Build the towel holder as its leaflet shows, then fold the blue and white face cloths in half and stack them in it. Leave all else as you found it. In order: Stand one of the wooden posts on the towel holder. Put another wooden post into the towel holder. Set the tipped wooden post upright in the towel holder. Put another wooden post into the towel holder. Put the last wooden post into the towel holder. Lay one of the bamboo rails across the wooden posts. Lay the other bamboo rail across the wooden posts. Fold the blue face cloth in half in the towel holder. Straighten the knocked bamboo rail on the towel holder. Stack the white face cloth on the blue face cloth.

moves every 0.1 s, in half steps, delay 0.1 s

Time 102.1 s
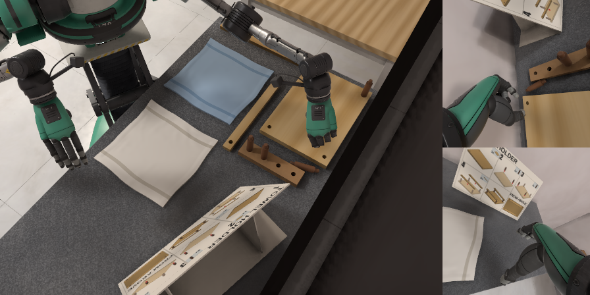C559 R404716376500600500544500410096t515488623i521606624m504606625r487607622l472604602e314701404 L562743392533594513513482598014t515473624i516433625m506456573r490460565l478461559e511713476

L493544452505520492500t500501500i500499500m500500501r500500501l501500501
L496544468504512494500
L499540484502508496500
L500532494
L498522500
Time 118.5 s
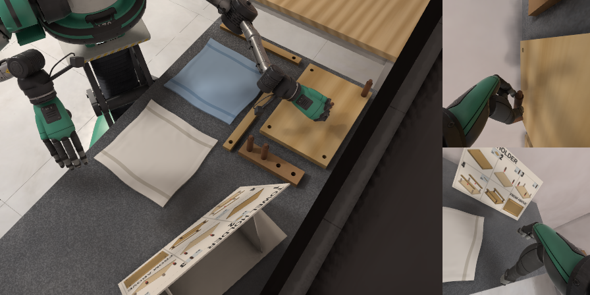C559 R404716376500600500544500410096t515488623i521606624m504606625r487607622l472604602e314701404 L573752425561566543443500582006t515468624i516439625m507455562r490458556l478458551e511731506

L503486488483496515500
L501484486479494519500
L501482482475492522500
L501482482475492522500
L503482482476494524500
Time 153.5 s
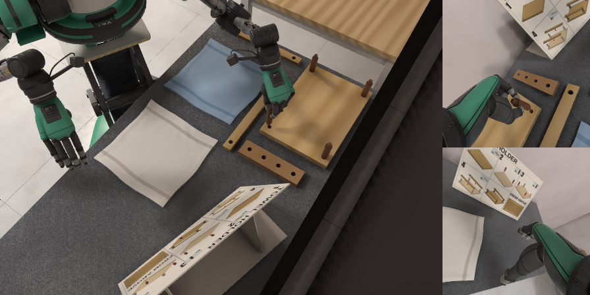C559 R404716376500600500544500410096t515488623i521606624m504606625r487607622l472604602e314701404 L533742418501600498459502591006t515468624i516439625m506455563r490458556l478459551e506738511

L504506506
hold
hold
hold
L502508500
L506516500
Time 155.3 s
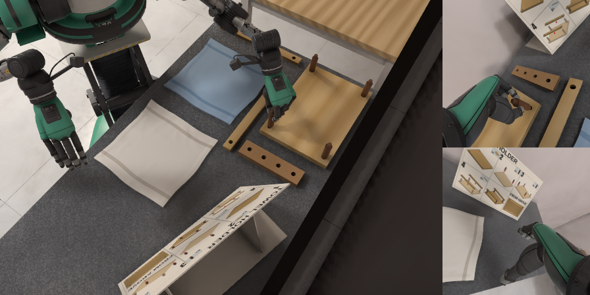C559 R404716376500600500544500410096t515488623i521606624m504606625r487607622l472604602e314701404 L534747419501600498459502591006t515468624i516439625m506455563r490458556l478459551e505739513

L498504502
L500506502
L500504500
L500504500
hold
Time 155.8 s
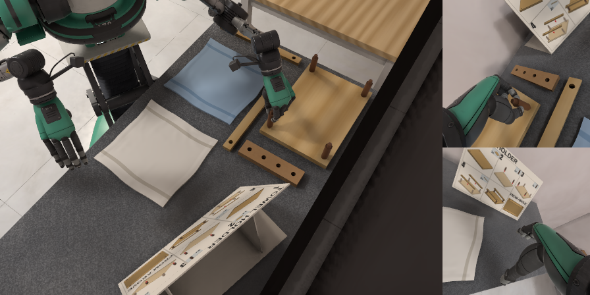C559 R404716376500600500544500410096t515488623i521606624m504606625r487607622l472604602e314701404 L533748419501600498459502591006t515468624i516439625m506455563r490458556l478459551e505739514

hold
L500500500
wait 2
L500502500
L500506500
L500508500
L500508500
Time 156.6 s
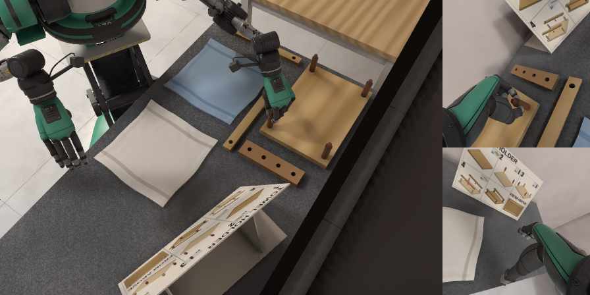C559 R404716376500600500544500410096t515488623i521606624m504606625r487607622l472604602e314701404 L534749419501600498459502591006t515468624i516439625m506455563r490458556l478459551e504740514

L498506500
L498506502
L498504502
L500506502
L500508500
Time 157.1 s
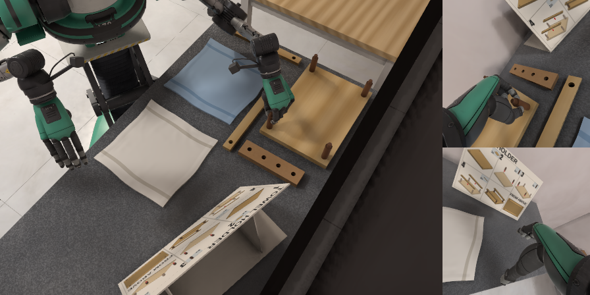C559 R404716376500600500544500410096t515488623i521606624m504606625r487607622l472604602e314701404 L533751419501600498459502591006t515468624i516439625m506455563r490458556l478459551e504740515

L500510500
hold
hold
Lt503489497r500499499l500499500
hold
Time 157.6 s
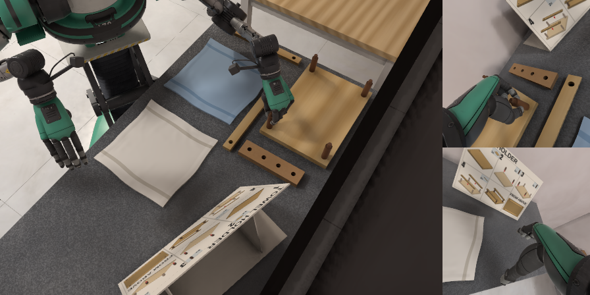C559 R404716376500600500544500410096t515488623i521606624m504606625r487607622l472604602e314701404 L533752419501600498459502591006t515468624i516439625m506455563r490458556l478459551e504741515

Lt502492498i501508497
L500500500t500498499i500502499l500501500
L500498500t499501500i500499500r500501501
L500496500t499502500i500497500
L502494500t499503500i500497500
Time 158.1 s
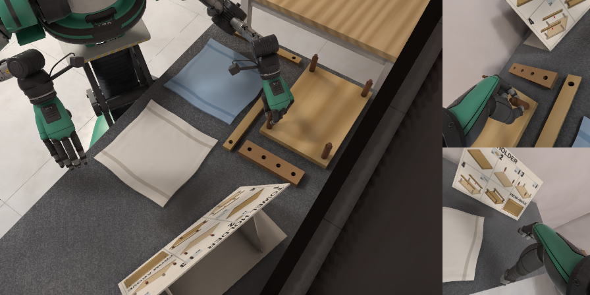C559 R404716376500600500544500410096t515488623i521606624m504606625r487607622l472604602e314701404 L533752419501600499459502591006t516469624i516439625m506455563r490458556l478459551e504741515

L502488500t499503500i500497500
L500484500t499504500i500497500
L500478500i500496500m500501504r500500502l501501502
L500474500i499497501m500501506r500501504l501501505
L500470500t500502501m500500507l501501505
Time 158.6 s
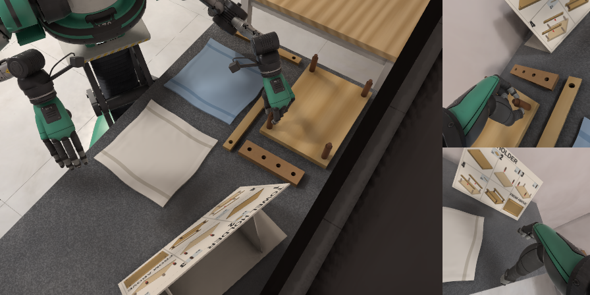C559 R404716376500600500544500410096t515488623i521606624m504606625r487607622l472604602e314701404 L533749419501600498459502591013t515473624i516435625m506455563r490458557l478459551e505740514

L500468500i499499501m500500506r500501506
L498472502m500500505
L498476502m500501504r500500504l500500502
L498484500m500500502r500500502
L500490500m500500501r500500502l500500502
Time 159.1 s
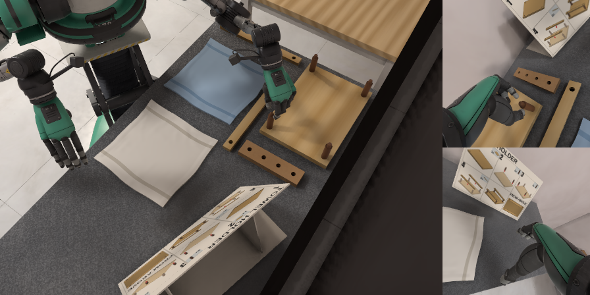C559 R404716376500600500544500410096t515488623i521606624m504606625r487607622l472604602e314701404 L533741419501600498459502591015t515475625i515432626m506457573r490460565l478461557e507737512

L500496500
Lm500500501l501500501
Ll501500501
hold
Lt500496500i500504500
Lt500494500i500507500
Lt500494500
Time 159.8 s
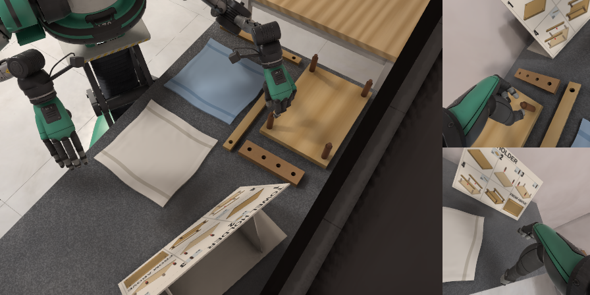C559 R404716376500600500544500410096t515488623i521606624m504606625r487607622l472604602e314701404 L533740419501600498459502591013t515473625i515434626m507457574r490460566l479461559e507737512

Lt500495500i500507500
Lt500495500i501507500
Lt500495500i501507500
Lt500495500i501507500
Lt500494499i501506499
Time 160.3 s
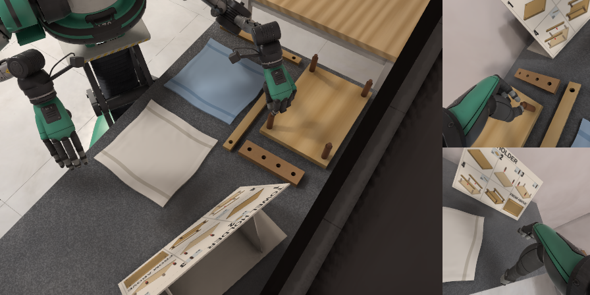C559 R404716376500600500544500410096t515488623i521606624m504606625r487607622l472604602e314701404 L533740419501600498459502591000t515465625i516444626m507457574r490460566l479461559e507737512

Lt500494499
Lt500495500
L500500500t500496500
Lt501496499i501505499
L500502500t502483492i503519492m500500498r500500498l500500499
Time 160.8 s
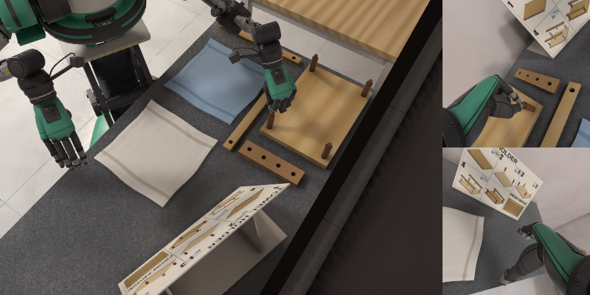C559 R404716376500600500544500410096t515488623i521606624m504606625r487607622l472604602e314701404 L533741419501600498459502591000t515460625i517447626m507457574r490460566l479461559e507737512

L500502500t504469484i506534482m500500497r500500497l500500497
L500502500t506459474i509542471m500500497
L500502500t507460475m500500497r500500497
L500502500t506471486i505528484m500500497r500500497l501499498
Lt508491497i501505497m500500497l501499498
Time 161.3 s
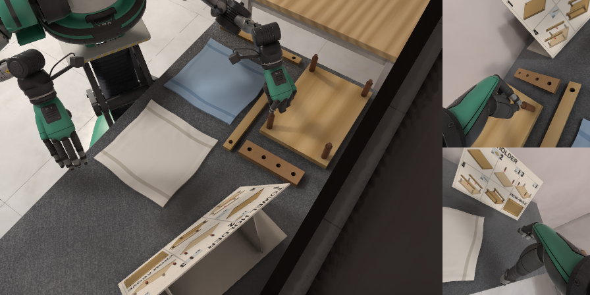C559 R404716376500600500544500410096t515488623i521606624m504606625r487607622l472604602e314701404 L533741419501600498459502591000t509445617i520469617m506456570r490460563l479461556e507737512

Lt509485494i502508495m500500497r500500497l500499498
Lt509491497i501503498r500499498l500499498
Lt508497500i500498501l500500499
Lt507504503i498492504m500502499r500499500l500500501
Lt507504503m500502500r500500501l500501502
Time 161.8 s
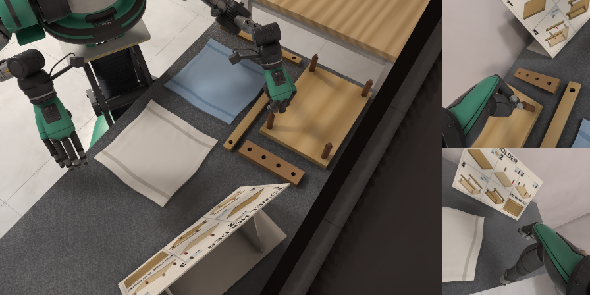C559 R404716376500600500544500410096t515488623i521606624m504606625r487607622l472604602e314701404 L533741419501600498459502591000t508448620i519461621m506455569r490459560l478459554e507737512

Lt511471482i505526480m500501499r500499500l500500501
L500492502t510479489i504518488m500501500r500500501l501501501
L502486502498500500500t508501500i500495501m500500502r500501503l500500502
L502484506488500495500t506519506i496476508m500500503r500501505l500500503
L501490508479500489500t506520506i496474508r500501505
L501494508483498491500t506518505m500500502r500500502l500500502
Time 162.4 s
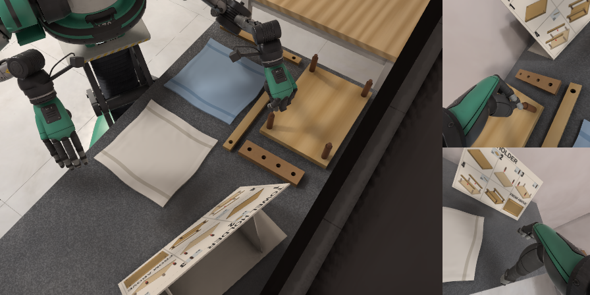C559 R404716376500600500544500410096t515488623i521606624m504606625r487607622l472604602e314701404 L534739419503600493459508591000t508450620i519460620m506455571r490460564l478460557e506739515

Lt507514504i497483505m500501503r500500501
Ll501501502
Lm500501501
Li500498500m500501501
Lt515494500i499489502m500501504r500500502
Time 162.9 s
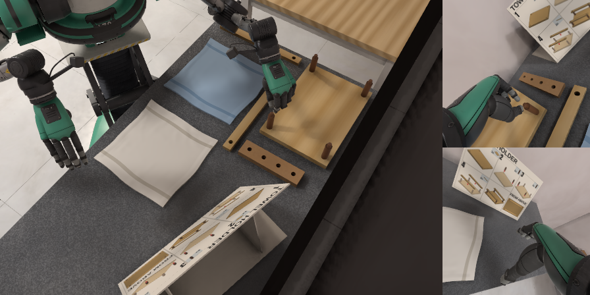C559 R404716376500600500544500410096t515488623i521606624m504606625r487607622l472604602e314701404 L534739420506599488458513590002t515466624i516441625m506456574r490460566l479461560e505739516

Lt538479491i498457498m498491530r499500517l500501506
Lt548461476i505433485m497448551r496473548l496493529
Lt536449461i507433474m495404533r492422547l487461544
Lt506447456i511456474m499405503r493402518l479425524
Lt492465470i508480483m502441481r496423488l483425498
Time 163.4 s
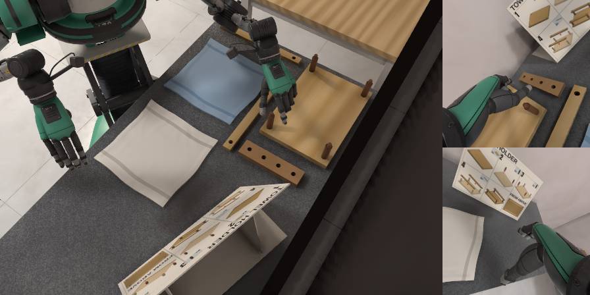C559 R404716376500600500544500410096t515488623i521606624m504606625r487607622l472604602e314701404 L534739420506599488458513590029t569423596i520370610m502389627r485414621l470444599e505739516

Lt491485488i505496496l494456486
Lt499502502i498511511m501499499r500490491l500490494
Lt498514510i491541526m500542517r500517510l501507505
Lt488528513i490571526m500588502r504570514l506539513
Lt475540508i495577514m502595466r507597482l515570493
